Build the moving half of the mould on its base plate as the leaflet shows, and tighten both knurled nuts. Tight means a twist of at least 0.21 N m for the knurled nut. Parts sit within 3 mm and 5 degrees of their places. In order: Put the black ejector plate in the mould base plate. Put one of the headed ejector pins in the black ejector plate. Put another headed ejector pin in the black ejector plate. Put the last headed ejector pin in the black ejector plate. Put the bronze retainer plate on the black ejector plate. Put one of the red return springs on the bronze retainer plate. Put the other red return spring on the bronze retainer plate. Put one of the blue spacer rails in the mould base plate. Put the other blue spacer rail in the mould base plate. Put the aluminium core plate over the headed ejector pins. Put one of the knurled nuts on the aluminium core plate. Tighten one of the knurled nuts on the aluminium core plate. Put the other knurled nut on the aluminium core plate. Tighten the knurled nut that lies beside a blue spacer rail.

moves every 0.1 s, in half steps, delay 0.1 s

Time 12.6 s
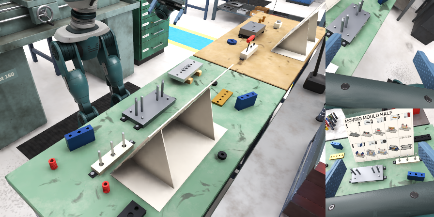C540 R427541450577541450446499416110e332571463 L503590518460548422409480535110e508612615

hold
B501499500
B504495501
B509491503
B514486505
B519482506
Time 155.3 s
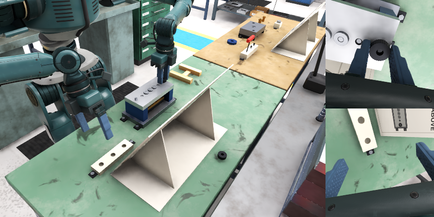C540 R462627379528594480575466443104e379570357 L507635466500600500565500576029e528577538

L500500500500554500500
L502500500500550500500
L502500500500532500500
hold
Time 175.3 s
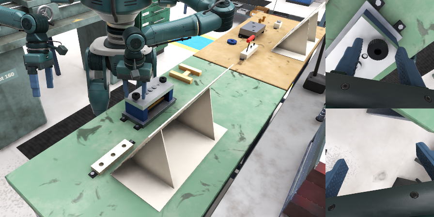C540 R407627426502594466505466406104e337570475 L483633435500600500400500491050e553567461

L500500502500394502500
L500500500500394502500e502506502
L500500500502394500500
L500500500502394500500
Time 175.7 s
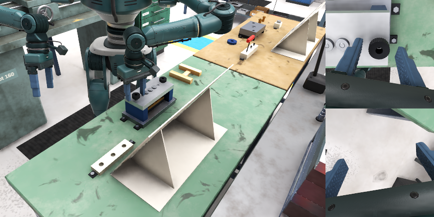C540 R407627426502594466505466406104e337570475 L483633435500600500436500423050e553569461

L500502500500402500500
L500500500500438500500
hold
hold
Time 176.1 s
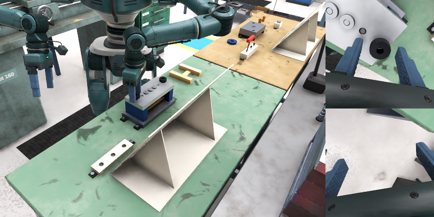C540 R407627426502594466505466406104e337570475 L483633435500600500478500403050e553570462

L500500500500500500500
hold
hold
L502502500500500500490
L504504501500500500465
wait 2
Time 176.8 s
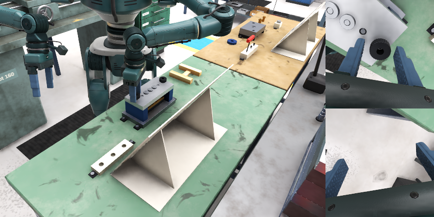C540 R407627426502594466505466406104e337570475 L484634435500600500478500402036e554571462

hold
hold
hold
L500500500500508500500
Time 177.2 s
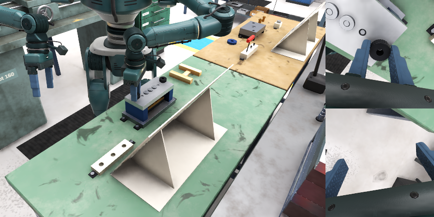C540 R407627426502594466505466406104e337570475 L484634435500600500478500402028e554571462

L500500500500548500500e500490498
L500500500500590500500
L500500500500608500500
L500500500498612500500
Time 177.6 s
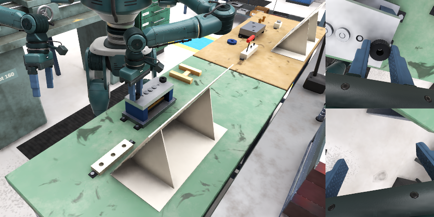C540 R407627426502594466505466406104e337570475 L484634435500600500430500428028e554569462

L500500500498612500500
L500500500498614500500e498488498
L500500500498614500500
L500500500498614500500
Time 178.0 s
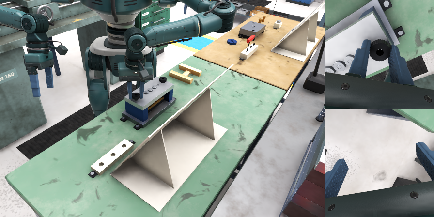C540 R407627426502594466505466406104e337570475 L484634435500600500400500504028e554567461

L498500500498614500500
L498500500498614500500
L498500500498612500500e498486498
L498500500498612500500
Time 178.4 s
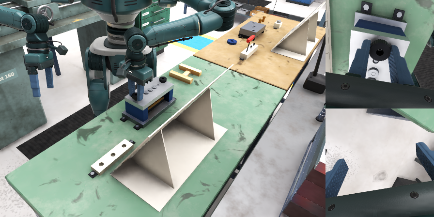C540 R407627426502594466505466406104e337570475 L484634435499600500437500577028e553565461

L498500500498614498500
L498500500498614498500
L498500500498614500500
L498500500500614500500
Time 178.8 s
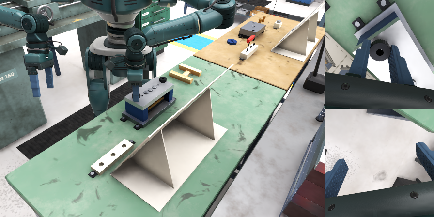C540 R407627426502594466505466406104e337570475 L484634435500600500516500599028e553563461

L498500500500612500500
L498500502498612500500
L498500502498614500500e498486498
L498500502500614500500
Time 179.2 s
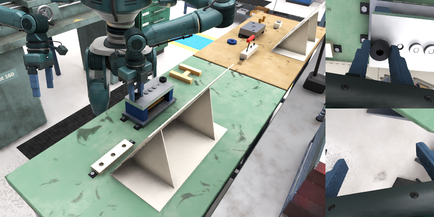C540 R407627426502594466505466406104e337570475 L484634435500600500584500554028e553562460

L498500502500614500500
L498500502500614500500
L498500502500614500500
L498500502500612500500
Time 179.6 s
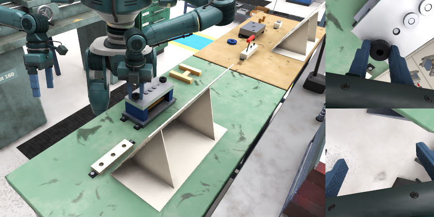C540 R407627426502594466505466406104e337570475 L484634435500600500596500473028e552561460

L500500502500612500500
L500500502498606500500
L500500502498568500500e496488497
hold
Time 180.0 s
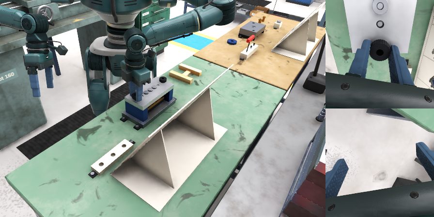C540 R407627426502594466505466406104e337570475 L484634435499600500556500417028e552560460

hold
hold
L500500500500500500515
L500500500500500500510
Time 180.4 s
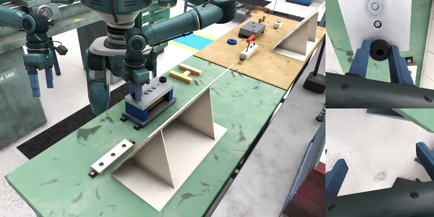C540 R407627426502594466505466406104e337570475 L484634435499600500554501416032e552559460

L500500500
hold
L500500500500474500500
L500500500500430500500
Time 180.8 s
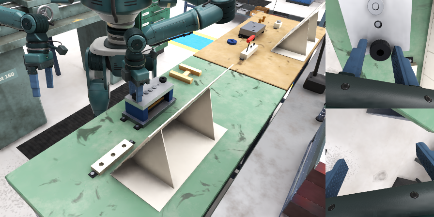C540 R407627426502594466505466406104e337570475 L484634435499600500560500420038e552559460

L500500500500400500500
L500500500500390500500
L502500500502388500500
L502500500502386500500
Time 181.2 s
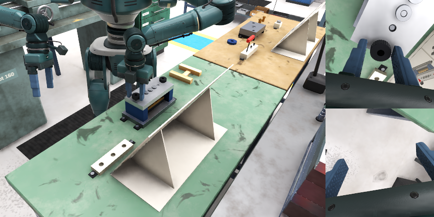C540 R407627426502594466505466406104e337570475 L484634435500600500599500486038e552561460

L500500500500388500500
L498500500500388500500
L500500500500388502500
L500500500500388502500e500498500
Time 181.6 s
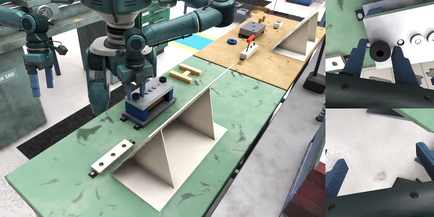C540 R407627426502594466505466406104e337570475 L484634435500600500577500564038e553563460

L500500500500388500500
L500500500500388500500
L500500500502388500500
L500500500500388502500
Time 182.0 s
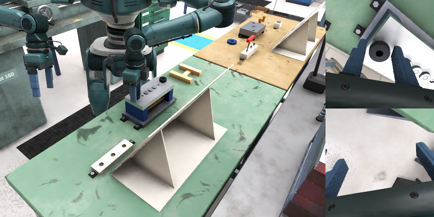C540 R407627426502594466505466406104e337571475 L484634435500600500504500600038e553563460

L500500500500388502500
L500500500500388500500
L500500500502388500500
L500500500500388500500
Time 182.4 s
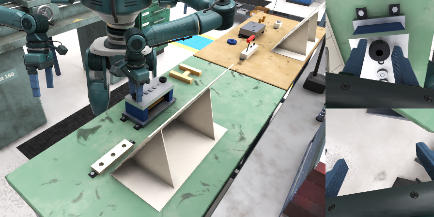C540 R407627426502594466505466406104e337571475 L483634435500600500429500570038e553565461

L500502500500388500500
L500500500500388500500e498502500
L500500500500388500500
L500500500500388500500
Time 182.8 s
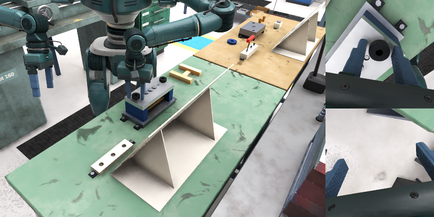C540 R407627426502594466505466406104e337570475 L484634435500600500400500494038e553567461

L500502500500388502500
L500500500500388502500
L500500500502390500500
L500500500502390500500e498504500
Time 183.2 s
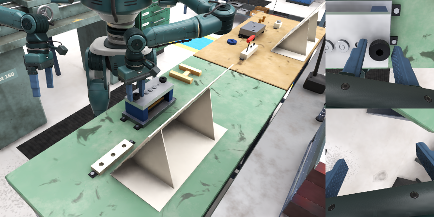C540 R407627426502594466505466406104e337570475 L484634435500600500437500422038e554570462

L500500500500412500478
L500500500500456500500
hold
hold
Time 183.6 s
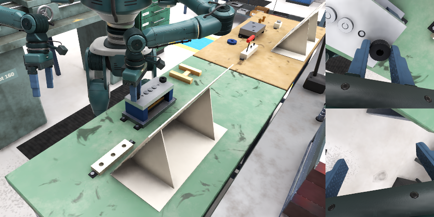C540 R407627426502594466505466406104e337570475 L484634435500600500473500404029e554570462

L500500500500526500500
L500500500500570500500
L500500500500602500500
L500500500500612500500
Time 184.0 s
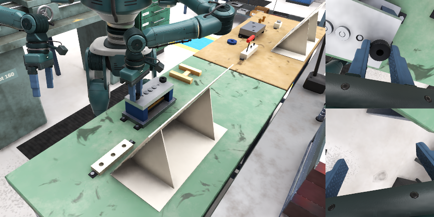C540 R407627426502594466505466406104e337570475 L484634435500600500434500425029e554569462

L500500500498612500500
L500500500498612500500e500486498
L500500500500612500500
L500500500500612500500
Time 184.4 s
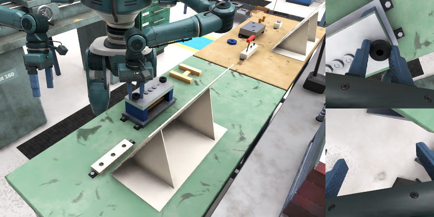C540 R407627426502594466505466406104e337570475 L484634435500600500400500498029e554567461

L498500500498612500500
L498500500498612500500
L498500500498612500500
L498500500500612500500e498488498
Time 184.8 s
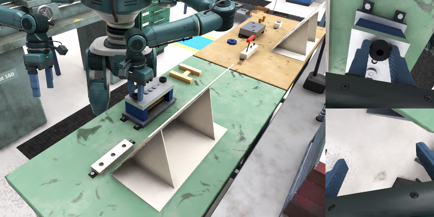C540 R407627426502594466505466406104e337570475 L484634435500600500431500573028e553566461

L498500500500614500500
L498500500498614500500
L498500500498612500500
L498500500498612500500
